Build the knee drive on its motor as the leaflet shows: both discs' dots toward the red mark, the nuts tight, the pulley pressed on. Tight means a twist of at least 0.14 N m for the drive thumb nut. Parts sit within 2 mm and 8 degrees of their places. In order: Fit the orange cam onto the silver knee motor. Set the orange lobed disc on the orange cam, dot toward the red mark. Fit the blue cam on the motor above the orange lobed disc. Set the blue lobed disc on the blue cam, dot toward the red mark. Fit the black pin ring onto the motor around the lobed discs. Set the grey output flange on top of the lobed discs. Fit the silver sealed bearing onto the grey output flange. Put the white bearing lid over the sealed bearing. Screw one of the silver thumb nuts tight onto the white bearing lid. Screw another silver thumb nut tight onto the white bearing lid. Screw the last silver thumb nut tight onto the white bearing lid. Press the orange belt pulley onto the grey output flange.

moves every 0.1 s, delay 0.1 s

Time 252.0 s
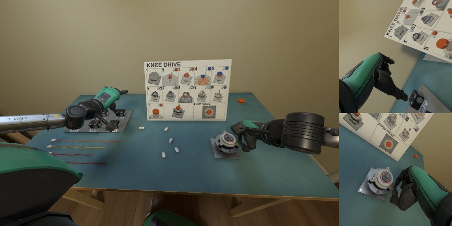C542 R562595308500600499528501596003t516532607i519558607m506543569r490541561l479540556e616521231 L435580362494571570449558437069t515512623i515399625m507457575r490460566l479461560e376518259 E522536

R498500502500558499500t504514492i502489493m500500497r500501497l500500498e470501550
R497500503500558499500t504511494i502491495m500500497l500501498
R497500503500554498500t503509495i501493496m500501498r500501498l500501498e470509539
R498500504500535498500t504507496i501495497m500501498r499501498
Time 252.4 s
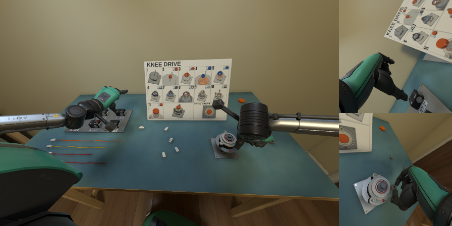C543 R561594307499600500590501543003t515532607i519558607m506543565r490541558l479540553e605521250 L435579362494571570449558437069t515512623i515399625m507457575r490460566l479461560e376517259 E522536

R499500505500514499500t504505497i501496498l500501499
Rt504503497i500497498m500501499r499501499
Rr500501499
Rt504502498r500501500
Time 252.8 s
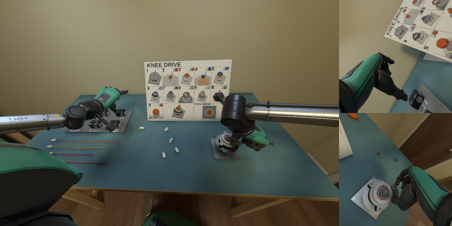C542 R561595307500600499599500514004t514533607i518559607m506544563r490542556l478541551e601524256 L435580362494571570449558437069t515512623i515399625m507457575r490460566l479461560e376518259 E522536

Rt504503498i501496498
Rt504504497i501495497
R500500501500500500500t503505497i501494497
hold
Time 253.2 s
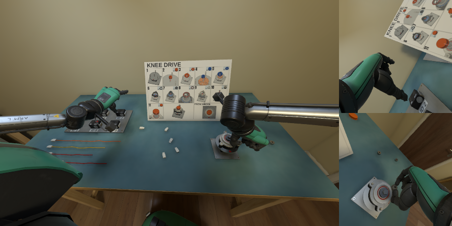C542 R560595307500600499599500514004t515533607i518559607m506545563r490543556l478541551e601524256 L435580362494571570449558437069t515512623i515399625m507457575r490460566l479461560e376518259 E522536

hold
hold
R500500500500500500500
hold
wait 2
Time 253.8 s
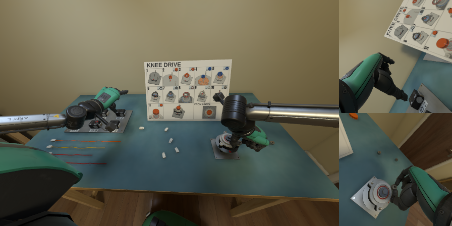C542 R560595306499600499599501515004t516533607i518559607m506545563r490543556l478541551e601524255 L435580362494571570449558437069t515512623i515399625m507457575r490460566l479461560e376518259 E522536

R500500500
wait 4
R500500503500502500500t500502499i500497499
R501500505501500499500t499500500i500499500
R502500505501479500500t500499500i500501500
R503501505501456501500t502498500i500502500e522492473
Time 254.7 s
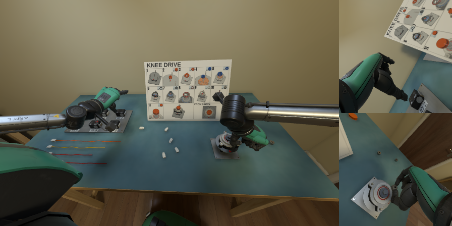C542 R561595307500600500598500517004t514533607i518559607m506545563r490543556l478541551e601524256 L435580362494571570449558437069t515512623i515399625m507457575r490460566l479461560e376518259 E522536

R503501504500444501500t502498500i500502500e529489461
R503500502500441500500e530494454
R503500502500440500500
R502501502500441501500t500500499e525504450
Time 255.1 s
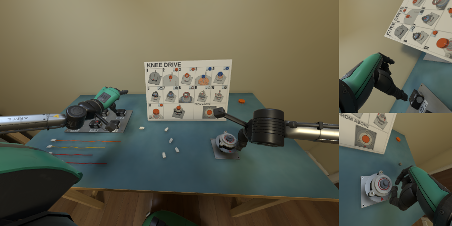C542 R561595308500600499556501583009t517530607i518561608m506545563r490543556l478541551e611521241 L435580362494571570449558437069t515512623i515399625m507457575r490460566l479461560e376518259 E522536

R502500502501447501500
R502500502501453502500e510498470 Le500499500
R502500503501462502500t500502499i500499500m500499512r500497510l501498508
Rt501509496i501493496m500499510r500498508l501498507
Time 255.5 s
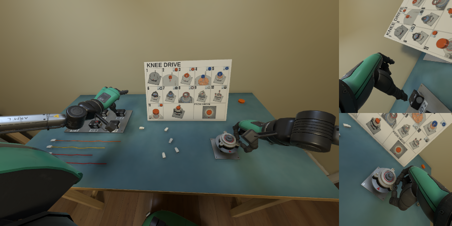C542 R561595309501600499485501599009t517529607i518561608m506545563r490543556l478541551e618521225 L435580362494571570449558437069t515512623i515399625m507457575r490460566l479461560e376518259 E522536

R500499500500503500500t502518492i503485492m500499505r500499504l501499504
R500499499500527500500t503524486i504480487m500500497r500500497l500500498
R499499500500543500500t503520489i503485491m500500497r500500497
R498499500501552500500t504520489i502484490m500500497r500500497l501500498
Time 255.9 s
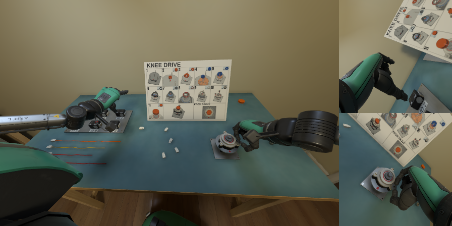C542 R562595309500600499500501600004t516532606i520558606m507543569r490540562l479540556e618521224 L435580362494571570449558437069t515512623i515399625m507457575r490460566l479461560e376518259 E522536

R498499500501557499500t504519489i503485491m500500497r500501497l501501498e480497546
R498500501500558499500t504516491i503488493l501501498
R498500502500558499500t503513493i502490494m500500497r500501497l500500498e470500550
R498500502500558499500t503511494i502492495m500500497l500500498
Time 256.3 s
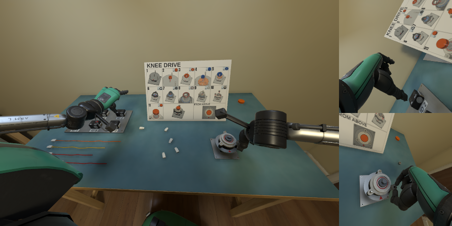C542 R561595308499600500573501569003t515533607i518558607m507544566r490541559l479540553e611521241 L435580362494571570449558437069t515512623i515399625m507457575r490460566l479461560e376518259 E522536

R498500503500554498500t503507496i501494497m500500498e470510539
R498499504499536498500t502502499i501498499m500500501r500500501l500501500
R500499504500512499500t502499500i499500500m500500502l500500501
R501500504500481500500t502498500i500501500
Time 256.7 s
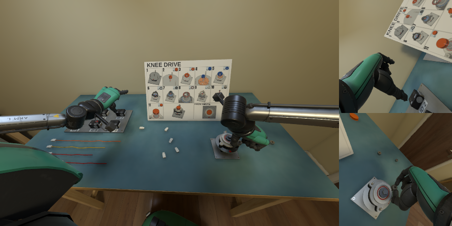C542 R561595307500600500599500514003t513533607i518559608m507544565r490541558l479541552e601524255 L435580362494571570449558437069t515512623i515399625m507457575r490460566l479461560e376518259 E522536

R502501504500456501500t502497500i500502500e522489473
R503500503500444501500e528488461
R503500502500441501500
R503500501500441500500t500500499
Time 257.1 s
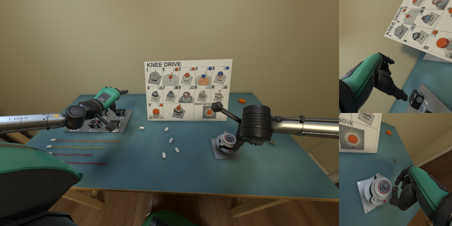C542 R561595308500600499572501569008t516529608i518560608m507544566r490541558l478540553e608521246 L435580362494571570449558437069t515512623i515399625m507457575r490460566l479461560e377518259 E522536

R502501501500442500500e525503451
R502500502501447501500
R501500502501452502500e510497470 Le500500500
R500499502501462502500t502502499i500499500m500500508r500499508l501499507
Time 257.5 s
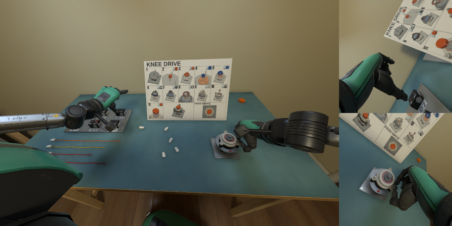C543 R561595308501600499500501600008t516529607i518561608m507544566r490541558l478540553e617521227 L435579362494571570449558437069t515512623i515399625m507457575r490460566l479461560e376517258 E522536

R500498502501481501500t502509496i501492496m500500507r500499506l501499505
R500499500500503501500t504517492i503485492m500500503r500500502l500500502
R500499499500527500500t503524487i504481487m500500497r500500497l500500497
R499499499500544500500t503520489i503485490r500500497
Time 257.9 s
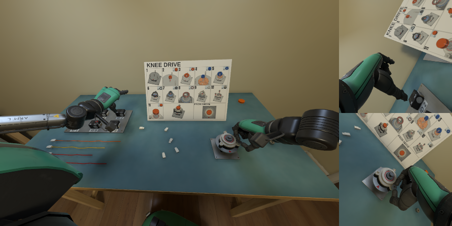C542 R562595309500600499484501599004t517531606i519557606m507543571r490541563l479540557e618521223 L435580362494571570449558437069t515512623i515399625m507457575r490460566l479461560e376518259 E522536

R499499500501553500500t503517491i503487493m500500497r500500497l501501498
R498499500501556499500t503515492i502488493m500500497r500500497l501501498e481498545
R498499501500558499500t503513493i502489494m500500497l500501498
R497499502500558499500t502511494i501491495m500500497r500501497l500500498e469501551
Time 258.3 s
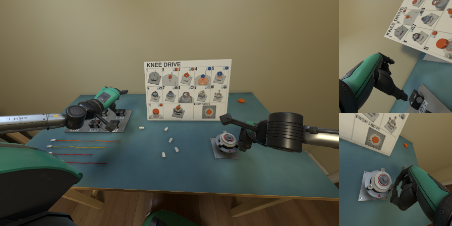C542 R562595308499600500556501583003t516532607i522558607m507543567r490540559l479540554e614521235 L435579362494571570449558437069t515512623i515399625m507457575r490460566l479461560e376517259 E522536

R497499503500558498500t504508495i498493496m500500497l500500498
R498499503500554498500t504506496i501495497m500501498l500501498e469507539
R498499503500535499500t504505497i501496498m500501498r499501499
R499499504500514499500t503503497i500497498
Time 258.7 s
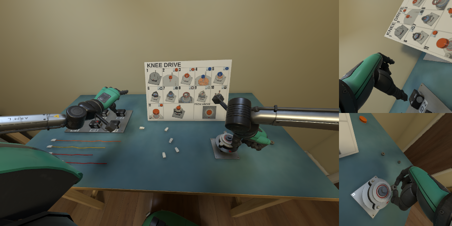C542 R561595307499600500597501526003t514533607i519558608m507544564r490541557l479541552e603523254 L435580362494571570449558437069t515512623i515399625m507457575r490460566l479461560e376518259 E522536

Rt503502498i500497498m500501500
Rm500500502r500501501l500500501
Rr500500501
Rt503503498i501495498
